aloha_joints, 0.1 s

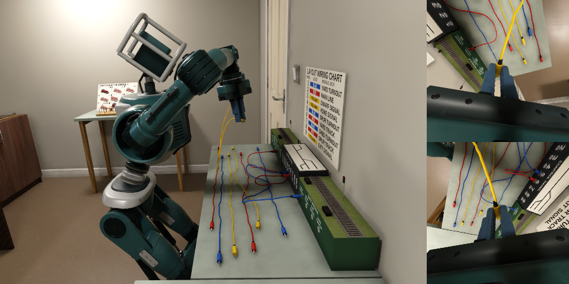R joints 133 31 -94 111 -60 95 -49, 356 -89 293, 18 -5 -98, 77 63 10, 11. L joints 130 61 -91 119 -67 107 -68, 355 258 293, 18 5 -98, -78 62 -11, 10. Torso joints 306. Base. Camera 324 -1049 508, -7 95 -30, 100 5 -5
[2.263, 1.069, -1.584, 2.077, -1.164, 1.868, -1.186, 0.10, 2.313, 0.533, -1.643, 1.942, -1.049, 1.654, -0.858, 0.10, 0.306, 0.000, 0.000, 0.000]

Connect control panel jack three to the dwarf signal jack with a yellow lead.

[2.195, 1.050, -1.583, 2.043, -1.223, 1.791, -1.334, 0.00, 2.242, 0.416, -1.647, 1.850, -1.129, 1.581, -0.956, 0.00, 0.305, 0.000, 0.000, 0.000]
